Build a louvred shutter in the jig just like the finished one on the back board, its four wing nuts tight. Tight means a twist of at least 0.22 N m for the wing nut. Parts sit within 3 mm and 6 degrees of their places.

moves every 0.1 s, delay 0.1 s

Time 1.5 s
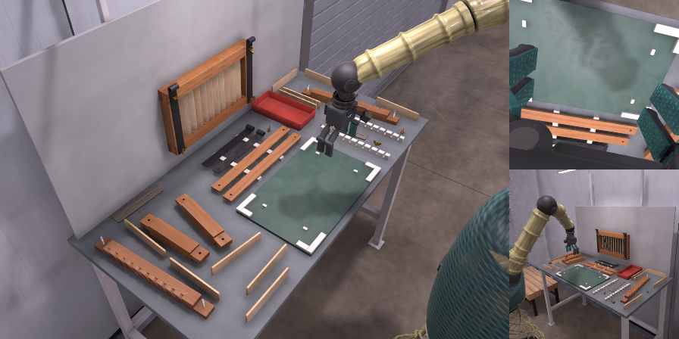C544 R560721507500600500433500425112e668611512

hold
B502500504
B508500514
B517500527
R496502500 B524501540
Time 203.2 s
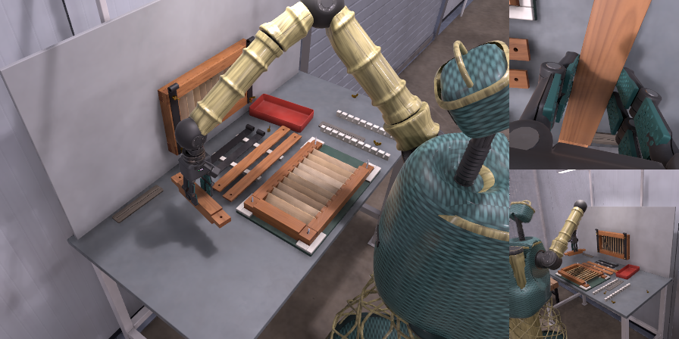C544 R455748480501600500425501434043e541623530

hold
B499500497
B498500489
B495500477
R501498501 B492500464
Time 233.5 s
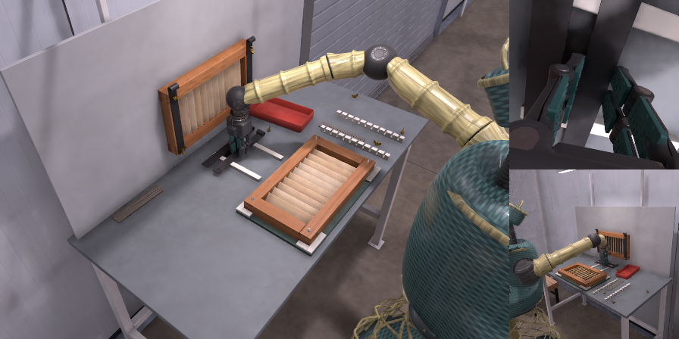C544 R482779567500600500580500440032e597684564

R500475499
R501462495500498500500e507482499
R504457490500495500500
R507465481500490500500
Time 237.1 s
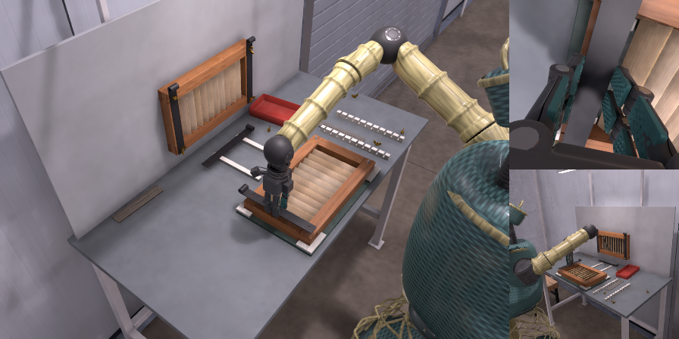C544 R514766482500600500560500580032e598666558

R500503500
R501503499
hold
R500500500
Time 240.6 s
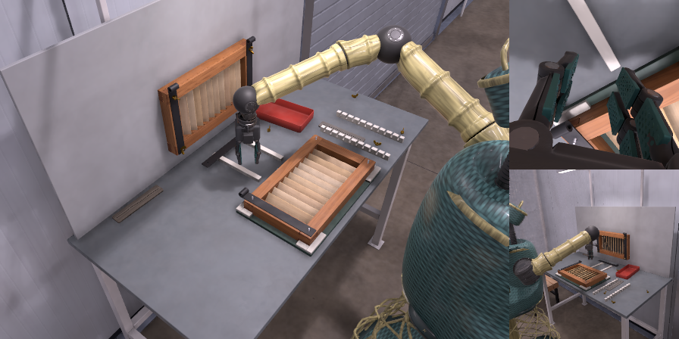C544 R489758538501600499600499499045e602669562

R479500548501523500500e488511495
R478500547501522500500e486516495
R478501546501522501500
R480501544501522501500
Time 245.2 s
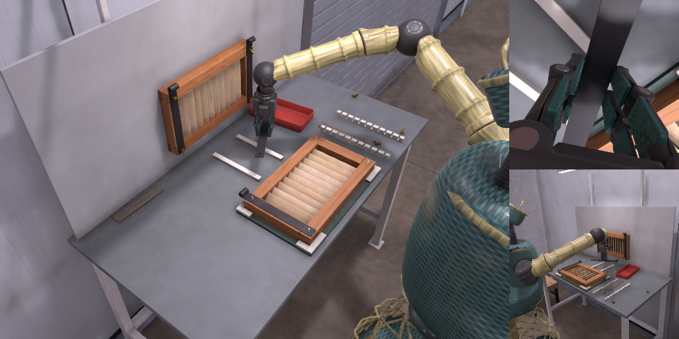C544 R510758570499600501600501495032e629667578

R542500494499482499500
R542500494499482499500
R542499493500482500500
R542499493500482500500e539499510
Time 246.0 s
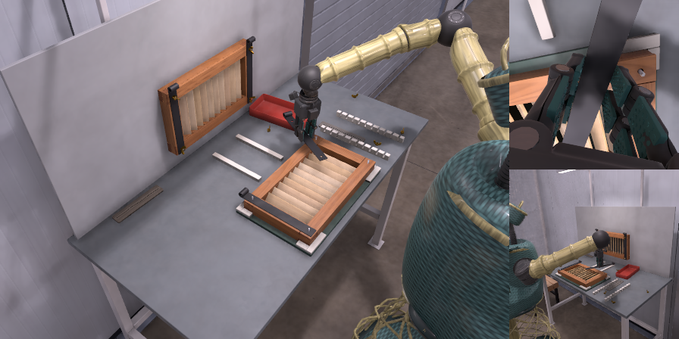C544 R547758564499600501587501549032e663667587

R541499493499482499500
R541501493499482499500
R539504494500483499500e537509504
R535508494500485499500
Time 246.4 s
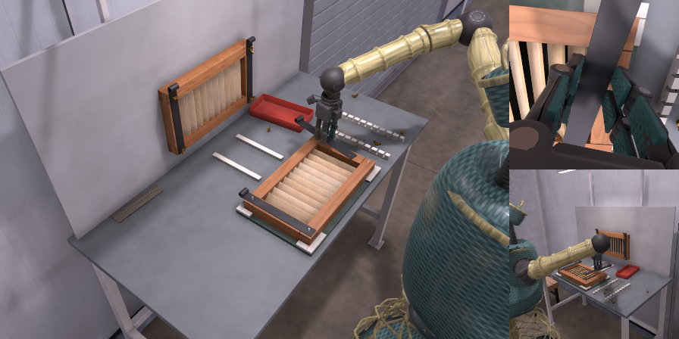C544 R565758562499600500570500571032e681669589

R523513496500490500500
R512516498500495500500
R504510499500498499500
hold
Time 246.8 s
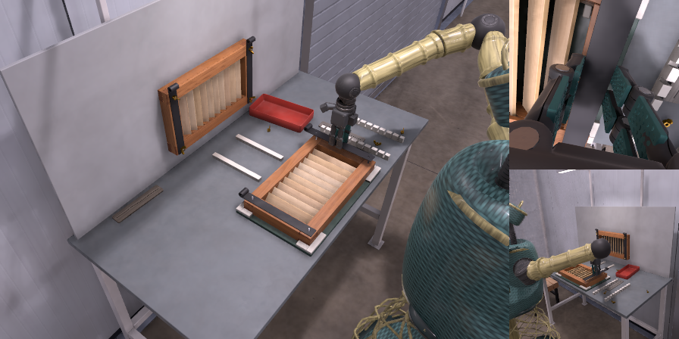C544 R574764560500600500560500580032e686672590

hold
hold
hold
R500501500
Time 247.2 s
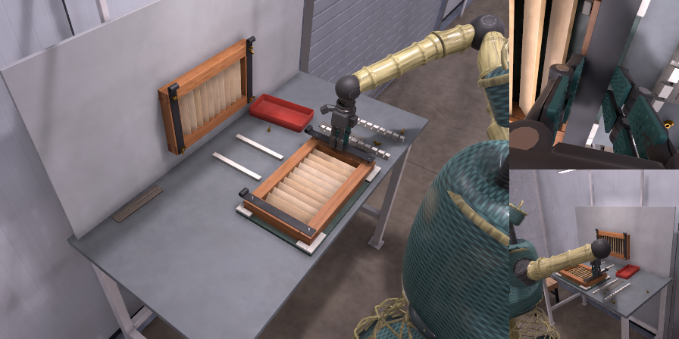C544 R574764560500600500560500580032e686672590

R500502499500499501500
R500503499
R500503499
R500503500
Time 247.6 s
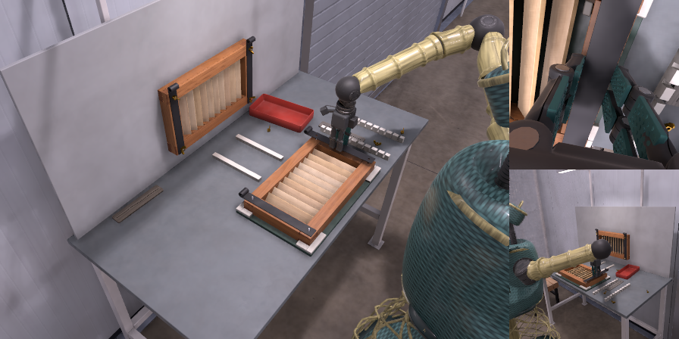C544 R574766560499600500560501580032e686673590

R500502500
hold
hold
hold
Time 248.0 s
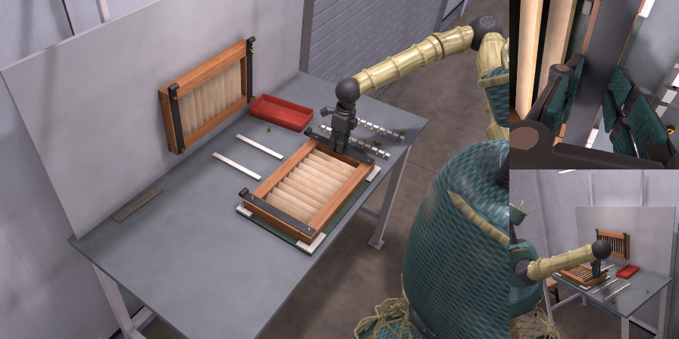C544 R574767560499600500560501580032e686673590

hold
R499501499
R499503499
R500504500
R500503500
hold
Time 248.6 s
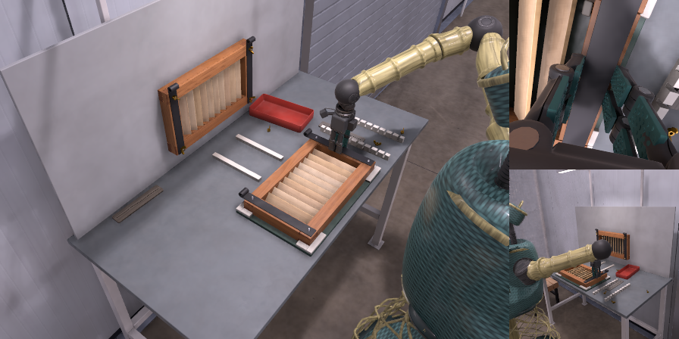C544 R574769560499600500560500580032e685674591

hold
R500500499500500501510
hold
hold
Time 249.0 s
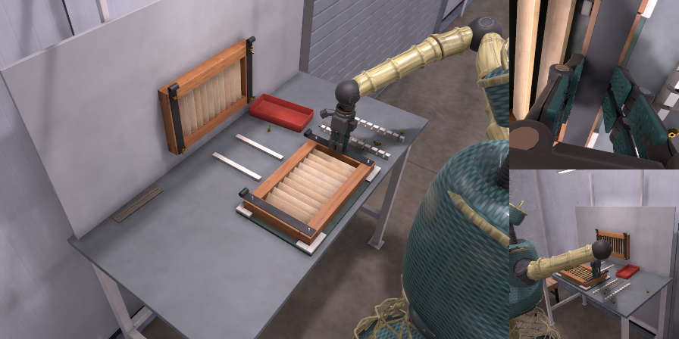C544 R574769560499600500560501580041e686674591

hold
hold
hold
R500489500e503499499
R500477502500501499490e507494498
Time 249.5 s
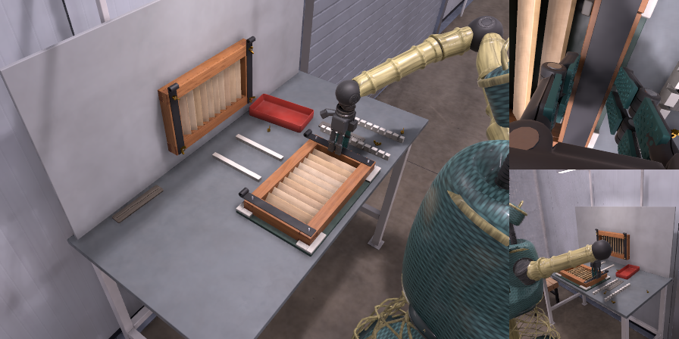C544 R574769560499600500560501580042e686674590

R504473513499508500500
R509477526499516500500
R513487538500522499500
R515496545500527499500e521503498
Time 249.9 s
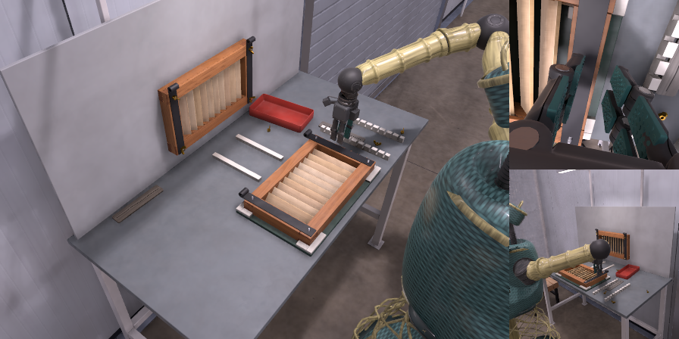C544 R578758571499600499576501565032e694671589

R515500548500529500500e521507499
R516500549500529500500e519507499
R516499549500529499500e516505499
R516500550501529499500e513505499
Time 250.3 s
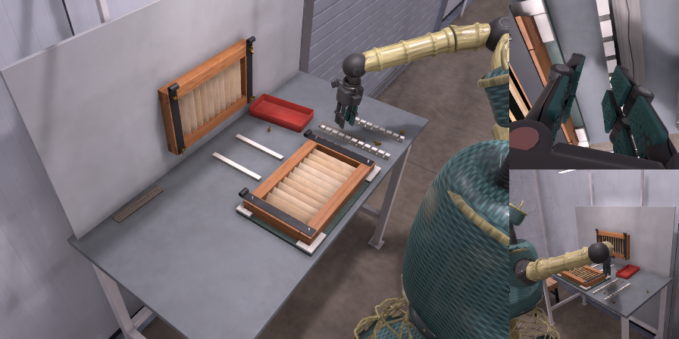C544 R584758590499600499595502531032e703674589

R516500549501529499500
R516500549501530500500
R515499548501529500500
R516500549501529499500e504504500
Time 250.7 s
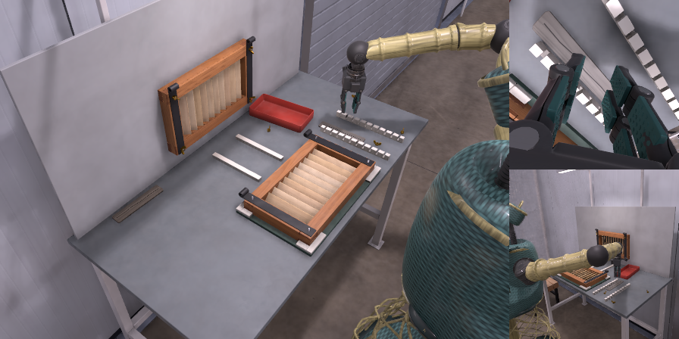C544 R591758612499600499599501486032e707675588

R516500549501529499500e502505501
R516500549501529499500e499503501
R516499549501529500500
R516499549501529500500
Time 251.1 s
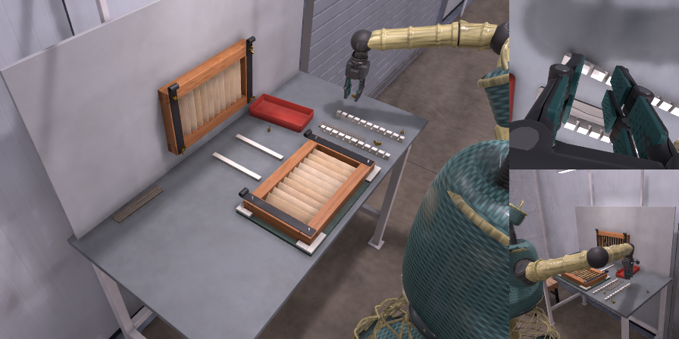C544 R598758635500600499583500445032e707677588

R515499549501529500500
R515501547501529499500e489504504
R514504543501526499500
R511508537501522500500
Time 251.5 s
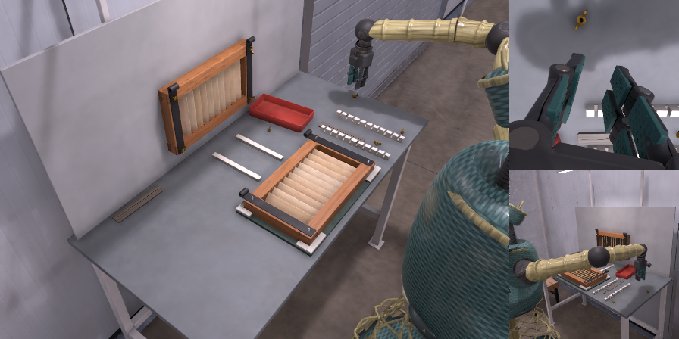C544 R605758656500600499551499414032e702678590

R507511525501515500500
R503514512501508499500
R500509504
hold
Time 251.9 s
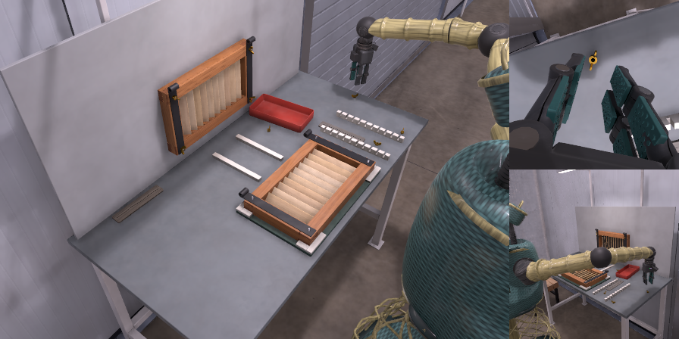C544 R608764666500600499533499406032e699680591

R500499499
hold
hold
hold
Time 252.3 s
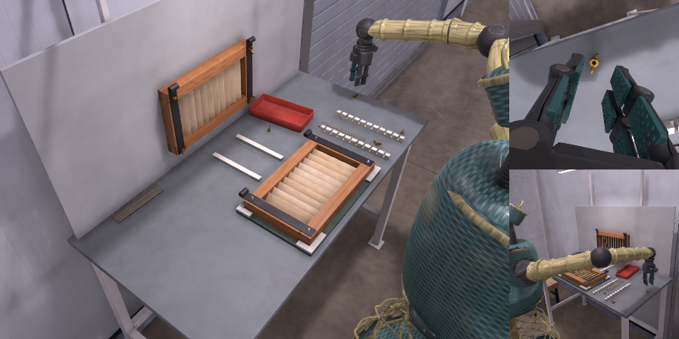C544 R608764666500600500533500406032e699680591

R499499499
hold
hold
R499499499
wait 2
R500510499500500501484
R500522499e501512503
